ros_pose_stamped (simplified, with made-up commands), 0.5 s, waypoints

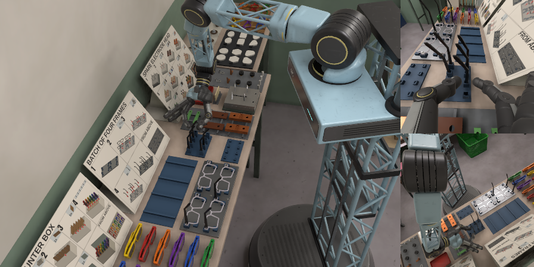R 504 -340 84, 32 76 -57, 92 -38 0, 24, tips 0 -25 176, 30 125 157, 0 22 178, -30 123 159. Camera 528 1028 1390, -2 -71 -71, -99 10 -7
pose: {position: {x: 0.5036, y: -0.3397, z: 0.0841}, orientation: {x: -0.737, y: -0.493, z: -0.385, w: 0.256}}
gripper: {position: 0.0240}
thumb: {thumb_x: 0.0000, thumb_y: -0.0249, thumb_z: 0.1759}
index: {index_x: 0.0303, index_y: 0.1252, index_z: 0.1565}
middle: {middle_x: 0.0000, middle_y: 0.0224, middle_z: 0.1779}
ring: {ring_x: -0.0303, ring_y: 0.1228, ring_z: 0.1588}

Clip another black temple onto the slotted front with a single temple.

pose: {position: {x: 0.5121, y: -0.3200, z: 0.0692}, orientation: {x: -0.737, y: -0.493, z: -0.385, w: 0.256}}
gripper: {position: 0.0244}
thumb: {thumb_x: 0.0000, thumb_y: -0.0247, thumb_z: 0.1759}
index: {index_x: 0.0303, index_y: 0.1257, index_z: 0.1561}
middle: {middle_x: 0.0000, middle_y: 0.0220, middle_z: 0.1779}
ring: {ring_x: -0.0303, ring_y: 0.1251, ring_z: 0.1572}
